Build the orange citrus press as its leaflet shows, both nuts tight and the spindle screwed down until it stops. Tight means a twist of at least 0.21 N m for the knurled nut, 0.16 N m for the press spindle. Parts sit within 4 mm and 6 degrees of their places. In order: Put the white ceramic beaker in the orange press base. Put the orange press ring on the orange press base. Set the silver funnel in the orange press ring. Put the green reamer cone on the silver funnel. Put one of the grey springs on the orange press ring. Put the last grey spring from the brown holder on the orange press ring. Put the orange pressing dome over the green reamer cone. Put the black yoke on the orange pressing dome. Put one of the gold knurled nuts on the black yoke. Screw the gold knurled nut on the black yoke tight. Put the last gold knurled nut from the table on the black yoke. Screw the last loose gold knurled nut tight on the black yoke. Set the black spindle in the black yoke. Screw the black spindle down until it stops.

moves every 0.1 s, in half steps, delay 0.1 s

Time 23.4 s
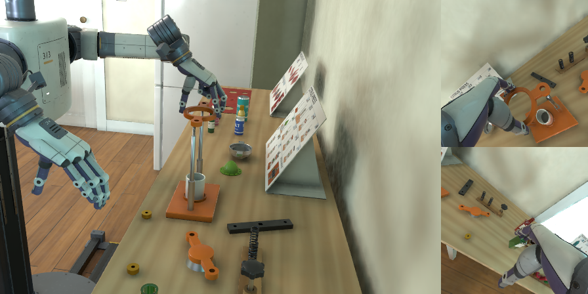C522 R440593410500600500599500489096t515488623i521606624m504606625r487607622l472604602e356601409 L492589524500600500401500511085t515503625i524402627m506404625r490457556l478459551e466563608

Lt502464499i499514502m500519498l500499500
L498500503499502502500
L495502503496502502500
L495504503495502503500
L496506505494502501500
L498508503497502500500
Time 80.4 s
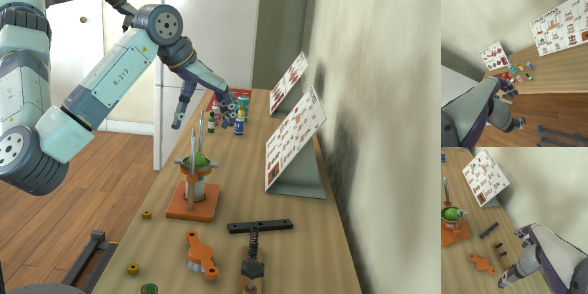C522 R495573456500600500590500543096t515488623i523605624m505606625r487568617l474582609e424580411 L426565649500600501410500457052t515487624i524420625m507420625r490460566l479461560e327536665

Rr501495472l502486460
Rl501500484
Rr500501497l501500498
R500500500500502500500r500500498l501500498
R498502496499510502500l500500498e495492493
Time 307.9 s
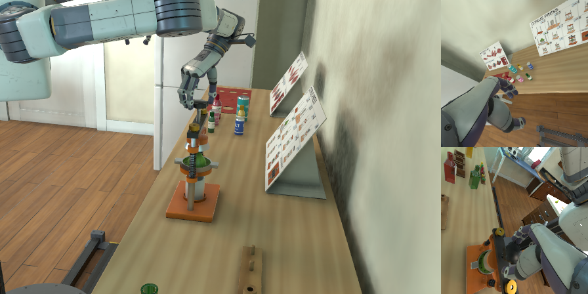C522 R491583524500600500428500431061t515508625i524585626m506584625r490540566l478539560e479521471 L427565649500600501410500457052t515487624i524420625m507420625r490460566l479461560e327536665

R499500502500506500500t499504500i500496500m500495500
R500500500500510500500t499504500i500496500m500495500
R501500498500520500500t500504500i500495500m500495500
R501502498500534500500t500504500i500495500m500495500
R500500500500554500500t500504500i500495500m501500500
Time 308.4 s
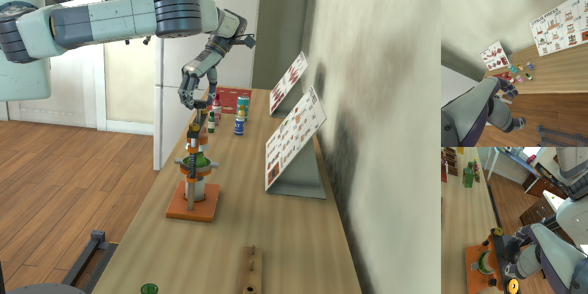C522 R491583524500600500421500438050t515513625i524579626m506578626r490540566l478539560e479522470 L426565649500600501410500457052t515487624i524420625m507420625r490460566l479461560e327536665

R500500500500578500500t500504500i500494500m500501500
R500500500500598500500t500504500i500494500
R501502498500608500500t501500500i500494500
R498500499500612500500t501505499i499497499m500497499
R500500500500610500500t502512498i499494498m500493498r500500498l501500497
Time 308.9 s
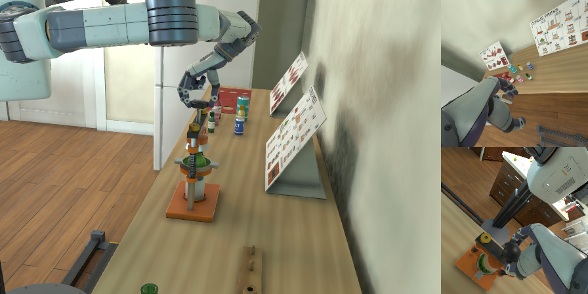C522 R491583524500600500400500503046t514515625i525574626m506579626r490540566l478539560e477525460 L427565649500600500410500457052t515487624i524420625m507420625r490460566l479461560e327536665

R500500500500612500500t502519497i498491498m500491498r500500497
R500500500501610498500
R500498500501612498500t502518497i498489498m500493499r500500497l501500497
R500498500500610500500r500500497
R500498500500610500500
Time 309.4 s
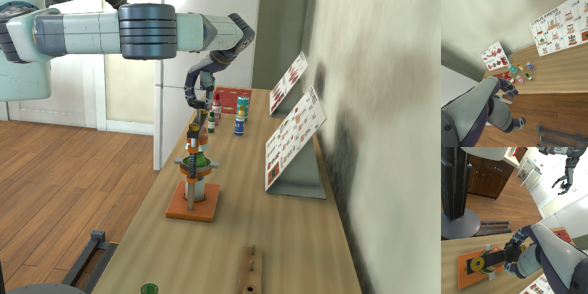C522 R491583524500600499441501580042t514517624i524574626m506575625r490540562l479539556e469528439 L426565649500600500410500457052t515487624i524420625m507420625r490460566l479461560e327536665

R500500500500612500500r500500497l500500498
R500500500501610498500
R500498500500610500500r500501497l500500498
R499498502500610500500
R500498503500612500500
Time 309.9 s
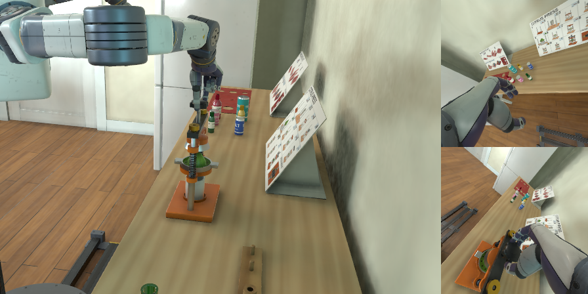C522 R490583524499600499525501597042t514518624i525574626m506575625r490540558l479539553e459528425 L426565649500600500410500457052t515487624i524420625m507420625r490460566l479461560e327536665

R502498501500610500500r500501499l500501499
R502498501500612500500
R502498501500612500500
R502498501500612500500r499501499l500501499
R502498501500612500500
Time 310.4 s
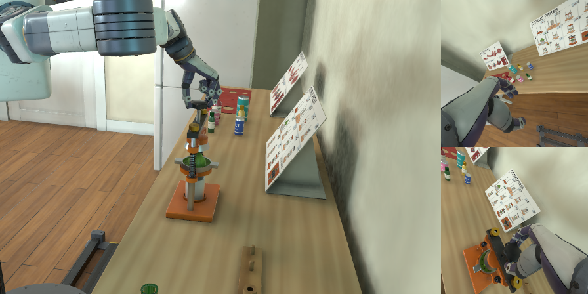C522 R490583524498600501591501541042t514517624i524573626m506574625r490541557l478540552e461525429 L426565649500600501410500457052t515487624i524420625m507420625r490460566l479461560e327536665

R503498500498612499500
R503498500498614499500t503518497r500502499l500501499
R503498500497612500500
R503498500499614502500
R503498500499612502500
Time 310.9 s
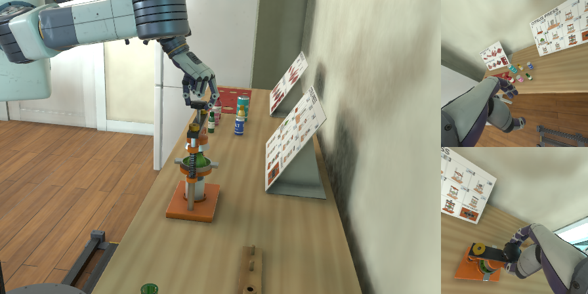C522 R490583524500600503589501454042t514517625i524573626m506574625r490543556l478542550e473520451 L426565649500600501410500457052t515487624i524420625m507420625r490460566l479461560e327536665

R500498500499612502500
R500496500499600502500
R500496500499584502500
R500496500499554502500
R500496500499526502500
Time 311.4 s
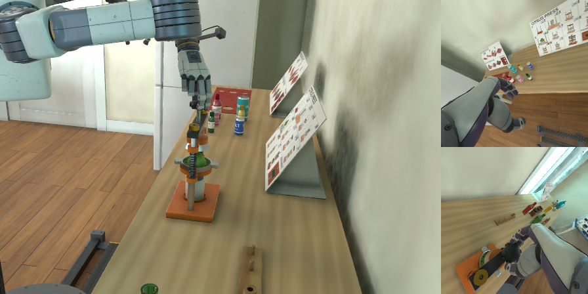C522 R490583524502600502530501405042t513517625i524573626m506574625r490543556l478542550e478523467 L427565649500600501410500457052t515487624i524420625m507420625r490460566l479461560e327536665

R500496500499508502500
Rt504514498i498493499m501498499
hold
Rt502508499i499496499m500499499e497484500
R500498497500498500500t500501500i500499500m500499500
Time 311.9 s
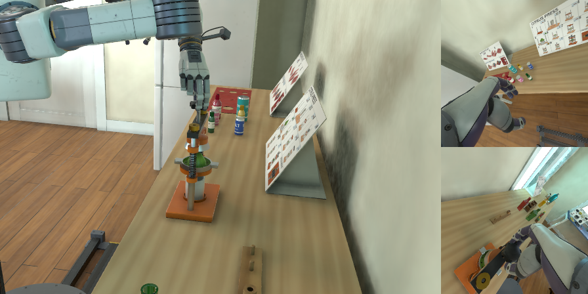C522 R490583524502600501524501403042t514517625i524573626m506575625r490543556l478542550e479523469 L427565649500600501410500457052t515487624i524420625m507420625r490460566l479461560e327536665

R500498497500490500500t500498500i500501500m500501500e493472499
R500498497500474500500t500496500i500504500m500503500e489464494
R500498500499452502500t500492499i500511499m500509500r500499502l500499501
R500498500497426500500t501487499i500515499m501516500r500498504l500499503e487472472
R500502500497402500500t501492500i500511500m501512500r500496505l501498506
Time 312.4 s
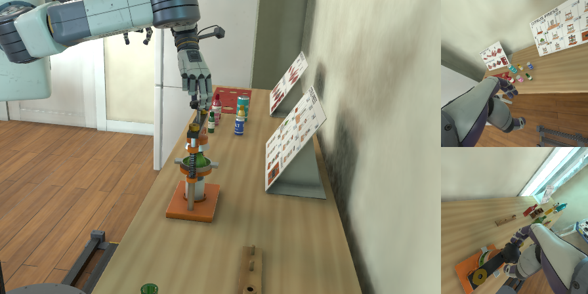C522 R490583524501600501543501410055t513510624i524581625m506580625r490543557l478541551e477516468 L426565649500600501410500457052t515487624i524420625m507420625r490460566l479461560e327536665

R498500499498386499500t501497500i499505500m501506500r500498506l501499504
R497500498498378499500m500499500r500500504e470504403
R500500497498376499500r500501503l500500502
R501500498498374499500m500499500r500500502e451524378
R501500498499374502500r500500502
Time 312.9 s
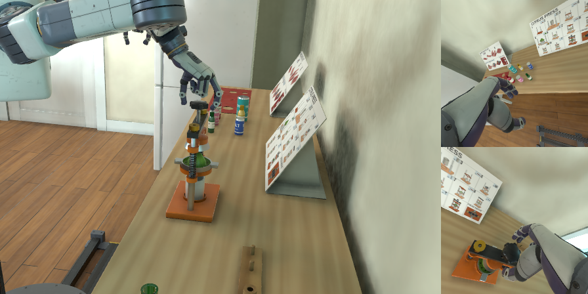C522 R490583524501600500598499481069t515505624i523588625m506588625r490541563l478540556e472515450 L426565649500600500410500457052t515487624i524420625m507420625r490460566l479461560e327536665

R500498500500378500500r500500502l500500502
R501500498500384500500e442542406
R500500500503392500500
R502500501502400501500l501500501
R502502501502408501500
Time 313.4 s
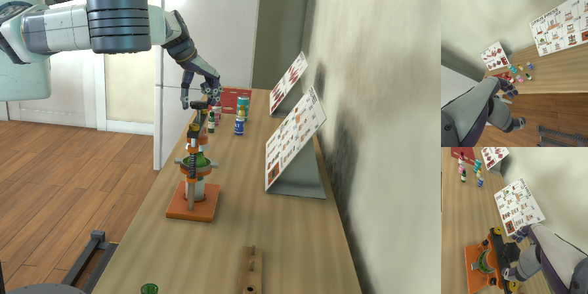C522 R490583524501600499573500569069t515505624i523588625m507588625r490540566l478540559e460524427 L426565649500600501410500457052t515487624i524420625m507420625r490460566l479461560e327536665

R503502500502412501500l501499501
R503500500502414501500
R502498501502410501500e517524514
R500500500500406500500e530542526
R500502500499392502500
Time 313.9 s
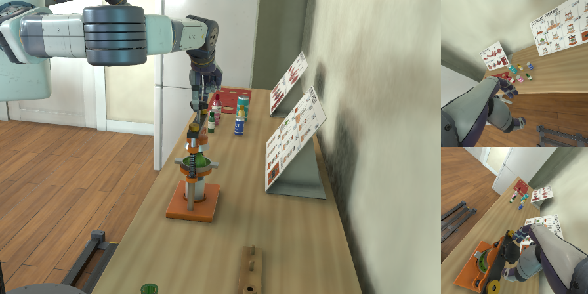C522 R490583524500600500509500600069t515505624i523588625m507588625r490540566l479539560e458528424 L426565649500600501410500457052t515487624i524420625m507420625r490460566l479461560e327536665

R501502498500382503500
R502500501500374503500
R500500503502374501500
R499500502500374500500
R500500500500372500500e550490605
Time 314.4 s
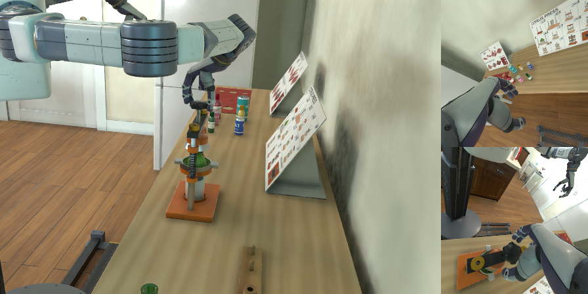C522 R490583524500600500424500565069t515505624i523588625m507588625r490540566l479539560e470535439 L427565649500600501410500457052t515487624i524420625m507420625r490460566l479461560e327536665

R500500500498374499500
R501500498498374499500e534478600
R500500500498372499500e524466593
R501498498496380499500e511436580
R501496498497398498500e502426565
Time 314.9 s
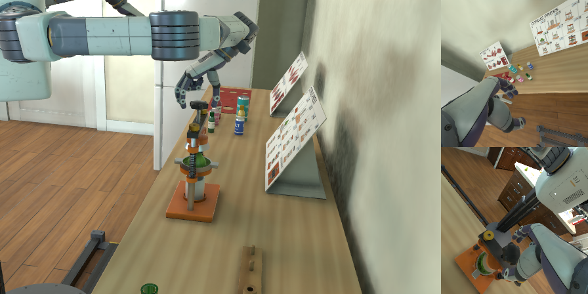C522 R490584524499600502405499469069t515505624i523588625m507588625r490540566l479539560e478532461 L427565649500600501410500457052t515487624i524420625m507420625r490460566l479461560e327536665

R502496497497424498500e497440543
R502498497498458499500
hold
R501500498
hold
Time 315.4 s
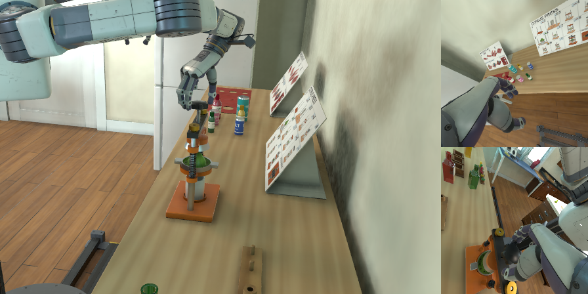C522 R490583524499600500427499431069t515505624i523588625m507588625r490540566l479539560e479521471 L426565649500600501410500457052t515487624i524420625m507420625r490460566l479461560e327536665

Rt500505500i500496500m500496500
Rt500506500i500495500m500495500
R502502501t500506500i500495500m500495500
R502502501500502500500t500505500i500495500m500495500
R502504501500504500500t500505500i500495500m500495500
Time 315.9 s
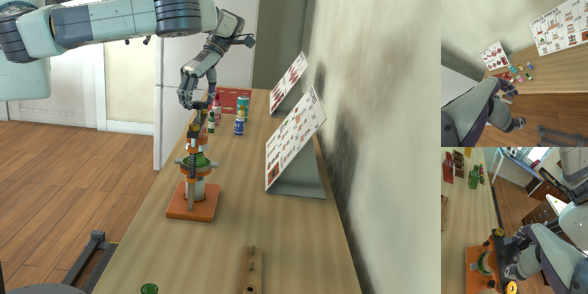C522 R490583524500600500427499432058t515511624i523583625m506583625r490540566l479539560e479521471 L426565649500600501410500457052t515487624i524420625m507420625r490460566l479461560e327536665

R500502500500510500500t500504500i500495500m500495500
R500500500500514500500t500504500i500495500m500495500
R500500500500526500500t500499500i500495500m500495500
R500500500500540500500i500495500m500495500
R500500500500566500500i501500500m500495500
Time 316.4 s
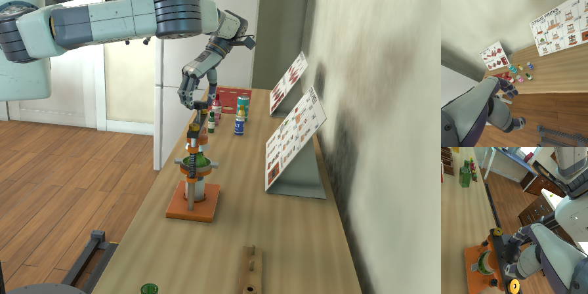C522 R490584524500600500419499441047t515514624i524576625m506576625r490540566l479539560e479522470 L426565649500600500410500457052t515487624i524420625m507420625r490460566l479461560e327536665

R500500500500590500500i500501500m500495500
R500500500500606500500t500501500i500499500m500499500
R500500500500610500500t501508500i499495500m500497499r500500499l500500499
R502500501500610500500t501514499i499492499m499494498r500500497l500500497
R503500500500612500500t501518497i499491498m499491497l501500497
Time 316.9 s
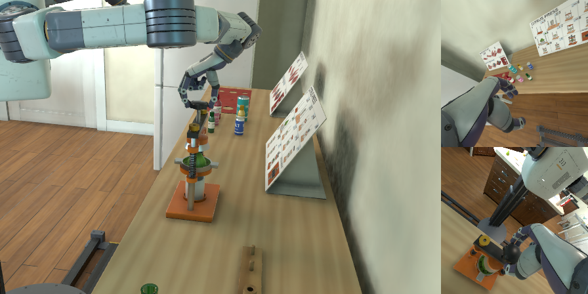C522 R490583524500600499401500513043t515517624i524576626m507573626r490540565l479539559e477526458 L426565649500600500410500457052t515487624i524420625m507420625r490460566l479461560e327536665

R501500498500610497500i499491498r500500497
R501500498500610497500t501515497i499489498m500489497r500500497l501501497
R501500498500610497500i499488498
R501500498500612500500r500500497
R502500497500612500500r500500497l500500498
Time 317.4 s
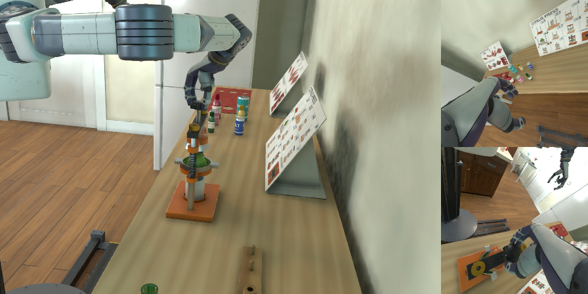C522 R490584524499600498448501586040t515519624i524575625m507572625r490540561l479540555e468528437 L426565649500600500410500457052t515487624i524420625m507420625r490460566l479461560e327536665

R502500497500610497500
R502498497500610497500r500501497l500500498
R500498497500610497500
R500500497498612499500
R498500496498612499500r499501499l500501499
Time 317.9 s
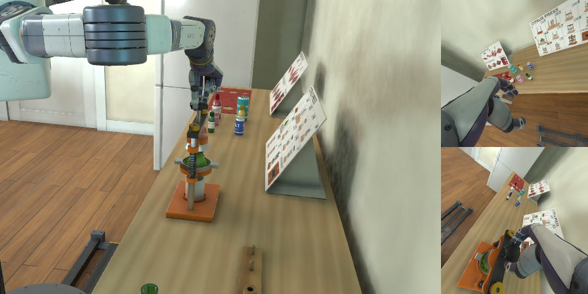C522 R490584524498600499535501594040t515519624i524575625m507573625r490541557l479540552e458528424 L426565649500600500410500457052t515487624i524420625m507420625r490460566l479461560e327536665

R498498496498610499500
R500498497498610499500
R498498499497612498500r500502499l500501499
R498498499497612498500
R497498498497612498500
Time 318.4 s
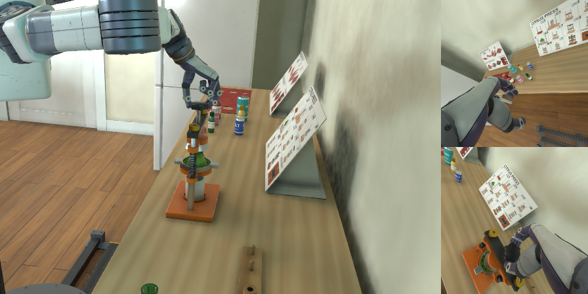C522 R490584524498600501595502532040t515519624i524575625m507573625r490543556l478541551e463524431 L427565649500600501410500457052t515487624i524420625m507420625r490460566l479461560e327536665

R498498499498610499500
R498498499498610499500
R497496500498610499500
R497496500496610499500
R497496500497610500500
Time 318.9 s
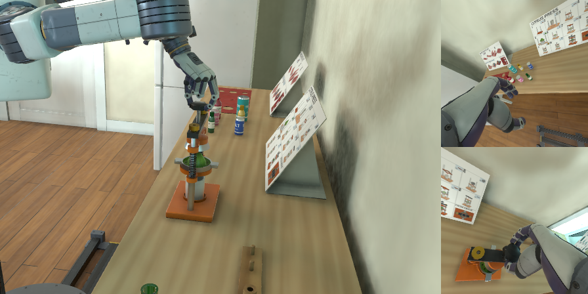C522 R491584524500600503584502445040t515519624i524574625m507572625r490543556l478542551e474521453 L427565649500600501410500457052t515487624i524420625m507420625r490460566l479461560e327536665

R499496502497604500500
R499496502498592499500
R498496503498568499500
R498496503498538499500
hold
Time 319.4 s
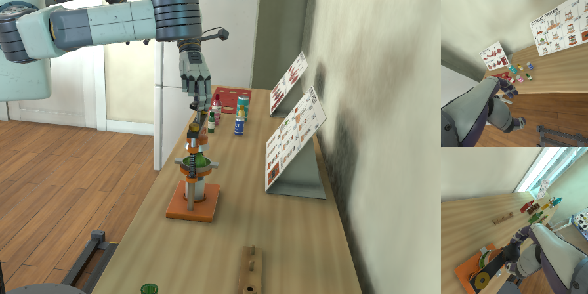C522 R491584524502600502526501403039t514519624i524574625m507572625r490543556l478542551e479523468 L427565649500600501410500457052t515487624i524420625m507420625r490460566l479461560e327536665

R498496503499502502500
hold
hold
R499500502500500500500
hold
hold
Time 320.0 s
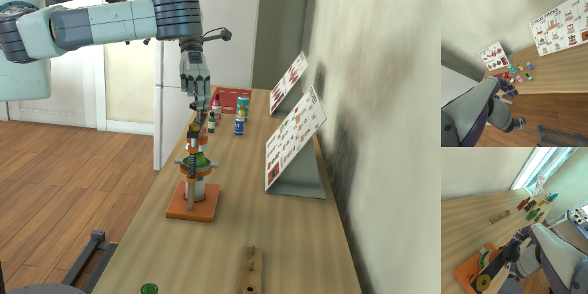C522 R491584524502600501523501403039t515519624i524574625m507572625r490543556l478542551e479523469 L427565649500600501410500457052t515487624i524420625m507420625r490460566l479461560e327536665

Rt503516497i499490498
Rt502514498i499491499m499491498
R499498502500498500500t501506499i499496499m500496499
R498496503498494499500t499500500i500501500m500501500e498486503
R499494504497484500500t499497500i500502500m500503500e495474503
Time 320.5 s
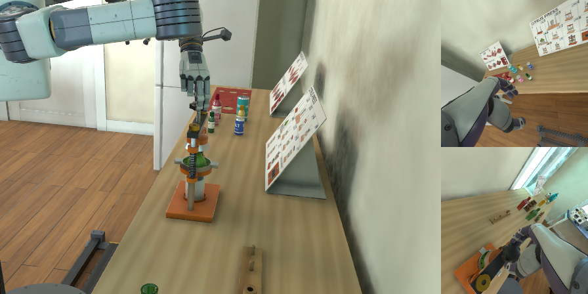C522 R491584524502600502523501403040t515518624i524575625m507572625r490543556l478542551e479523469 L427565649500600501410500457052t515487624i524420625m507420625r490460566l479461560e327536665

R499496504497470500500t499496500i500504500m500505500
R499498502497444500500t500487500i500512500m500515500r500499502l500499501
R501500498498418499500i500514499m500516499r500498506l501498506e488484460
R501500496498394499500t500492500i500510500m499510500r500499504l500499504
R501498496500382500500i500502500r500498506l500499503
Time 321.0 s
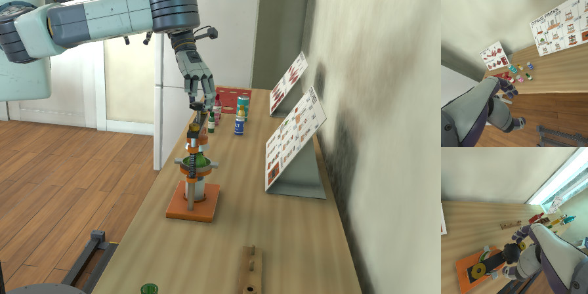C522 R491584525502600500560499420067t515506624i524589625m507588625r490542559l478540554e477519466 L427565649500600500410500457052t515487624i524420625m507420625r490460566l479461560e327536665

R498500499499376502500r500499505l501498503e466504397
R498498499497374500500m500499500l501498503
R500500500498372499500
R501500498500374500500r500500501l500500501e438536378
R501500498500380500500l500501501
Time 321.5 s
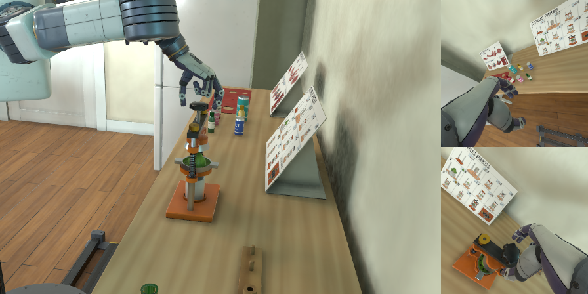C522 R490583524501600500600499508069t514505624i524589625m506589625r490540565l479538558e469520442 L426565649500600500410500457052t515487624i524420625m507420625r490460566l479461560e327536665

R502500497500388500500
R501500498501394498500l500501501
R503500500502402501500
R504500501502406501500e482510478
R504500501502412501500
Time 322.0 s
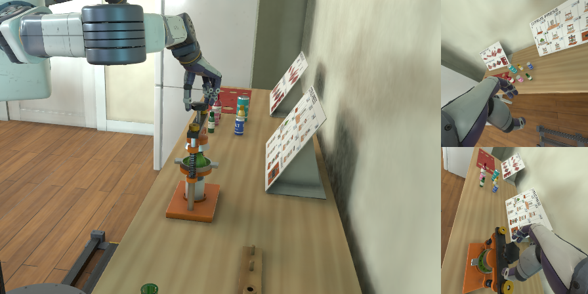C522 R490584524501600499557500582069t514505624i524589625m506588625r490540566l478539559e458528424 L426565649500600501410500457052t515487624i524420625m507420625r490460566l479461560e327536665

R503500500502410501500
R500500500500410503500e522526520
R502500501499400502500e535536533
R502502501499388502500
R502502501502376501500
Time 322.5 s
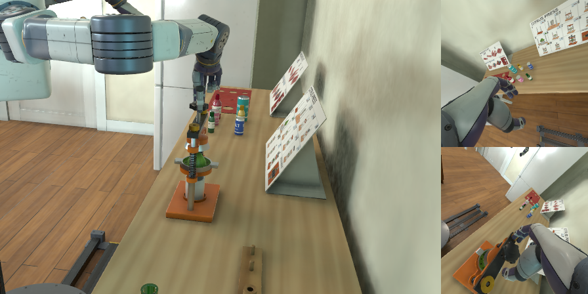C522 R491584524501600499486501599069t514505624i524589625m506588625r490540566l478539559e461532426 L426565649500600501410500457052t515487624i524420625m507420625r490460566l479461560e327536665

R499500502502374501500
R499500502500372500500e559506597
R500500503497372500500
R500500503497372500500e547484608
R502500501497374500500
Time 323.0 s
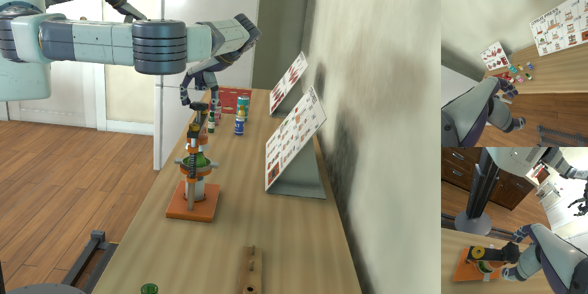C522 R491584524500600501408500540069t514505624i524589625m506588625r490540566l478539559e473535446 L426565649500600501410500457052t515487624i524420625m507420625r490460566l479461560e327536665

R501500498498374499500e529472596
R501500498498374499500e520454592
R501498498497386498500e506426576
R501498498497404498500e500430561
R501498498497438498500
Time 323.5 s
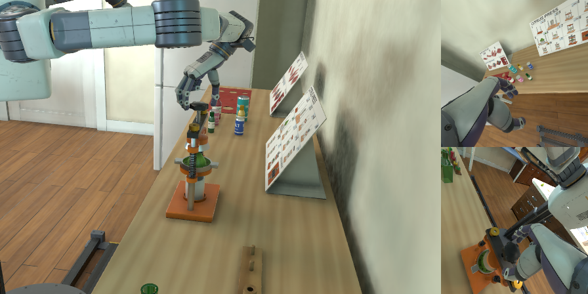C522 R491584524500600501416500446069t514505624i524589625m506588625r490540566l478539559e479527467 L427565649500600501410500457052t515487624i524420625m507420625r490460566l479461560e327536665

R501498498497470500500
hold
hold
hold
Rt501505500i500495500m500495500
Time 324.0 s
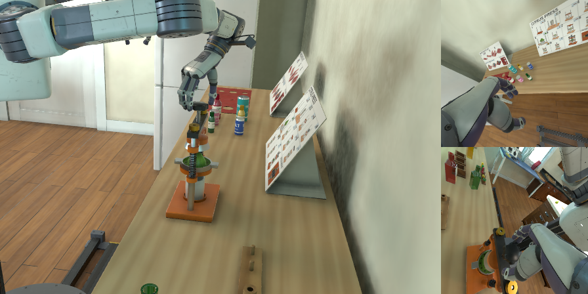C522 R491584524499600500428499430069t514505624i524589625m506588625r490540566l478539559e479522471 L427565649500600501410500457052t515487624i524420625m507420625r490460566l479461560e327536665

R500502500
R500502500501502498500t500505500i500495500m500495500
R500504497501504498500t500505500i500495500m500495500
R498502499500506500500t500505500i500495500m500495500
R498502499500510500500i500495500m500495500
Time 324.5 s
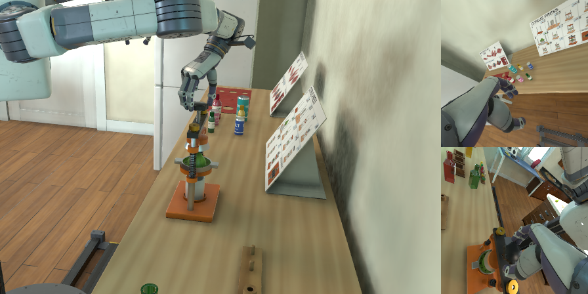C522 R491584524500600500427500432055t515512624i524582625m506582626r490540566l478539559e479522471 L427565649500600501410500457052t515487624i524420625m507420625r490460566l479461560e327536665

R500500500500518500500t500504500i500495500m500495500
R500500500500532500500t500504500i500495500m500495500
R501500498500552500500t500504500i500495500m500495500
R500502500500576500500t500504500i499500500m500499500
R502502501501598498500t500504500i500501500
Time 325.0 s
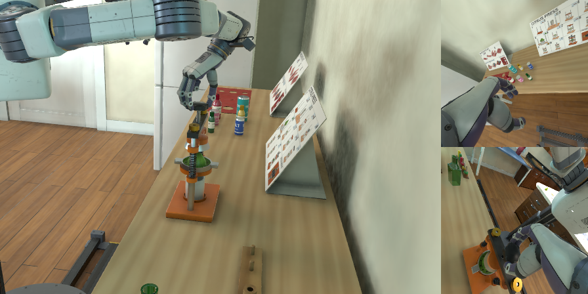C522 R490584524500600500412500452044t515517624i524575626m506577626r490540566l478539559e479523469 L426565649500600501410500457052t515487624i524420625m507420625r490460566l479461560e327536665

R502502501500608500500t500502500i500498500m500497499
R501500498500610500500t501507499i500494499m500492498r500500499l501500499
R501500498500610500500t501513498i499491499m500489497r500500497l501500497
R501500498501610498500t501516497i499491499m499488497
R501498498501610498500t502516497i499491499m499487497r500500497
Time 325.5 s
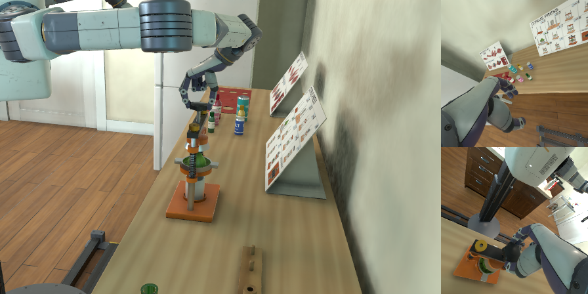C522 R490584524500600499407501536041t515520624i524574625m507577626r490540564l479539557e475527453 L426565649500600500410500457052t515487624i524420625m507420625r490460566l479461560e327536665

R501498498501612498500r500500497l500500498
R501498498501612498500l501500498
R501500498501612498500r500500497l501501498
R502498497500610497500r500500497l500501498
R501498498500610497500
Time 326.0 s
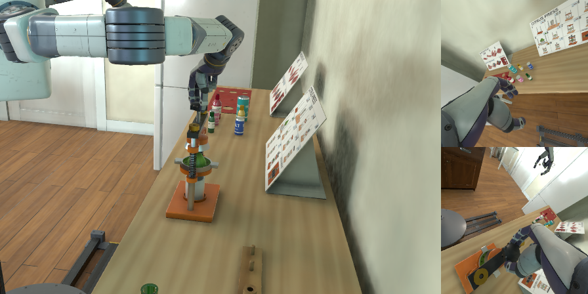C522 R490584524499600498471501596040t515520624i524573626m506576626r490540560l479540554e465529432 L426565649500600500410500457052t515487624i524420625m507420625r490460566l479461560e327536665

R500498497500610497500r500501497l500500498
R500498497501612498500
R500498497501610498500t500516497l500501498
R498498499500610497500
R498498499500610497500r499501499
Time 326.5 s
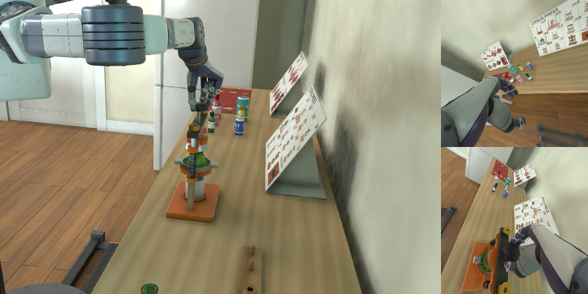C522 R490584524498600500557502582040t515520624i524573626m506576626r490541557l479541551e458528424 L427565649500600500410500457052t515487624i524420625m507420625r490460566l479461560e327536665

R500498500500612497500
R500498500500612497500
R500498500498612499500
R500498500498610499500
R500498500498610499500
